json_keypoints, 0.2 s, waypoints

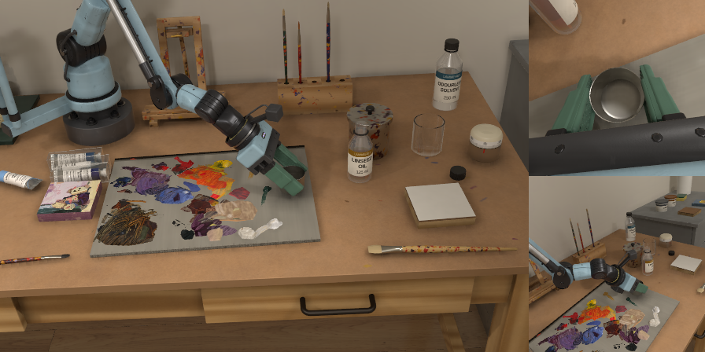R 516 109 34, 58 40 -71, 57 -82 0, 50. Camera 1205 -619 753, -60 56 -58, 71 70 -6
{"arm": {"points": [446.1, 60.8, 119.0, 495.8, 137.9, 34.1, 536.0, 80.2, 34.3]}}

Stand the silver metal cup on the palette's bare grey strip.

{"arm": {"points": [446.2, 60.8, 115.2, 496.6, 136.7, 30.1, 535.2, 81.4, 30.3]}}
